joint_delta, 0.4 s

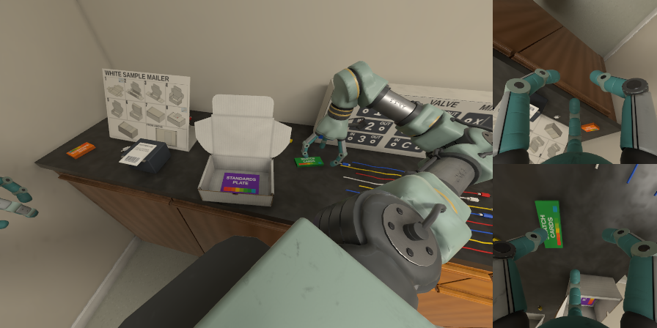R joints 109 107 -91 122 -136 136 31, 233 -531 100, 0 2 -100, -40 92 1, 86, tips 0 -51 146, 44 26 147, -44 26 147. L joints 100 41 -88 85 -113 109 112, 561 214 149, 6 -19 -98, -18 96 -19, 50, tips 0 33 146, 29 -16 147, -28 -17 146. Torso joints 408. Base. Head -41 46. Camera 84 -55 489, 52 -46 -72, -66 -75 0

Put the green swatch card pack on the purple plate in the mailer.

R482473475410503436473500t500500500i500500500m500500500 L499503501505499499502500t500500500i500500500m500500500 B500500500 E500500
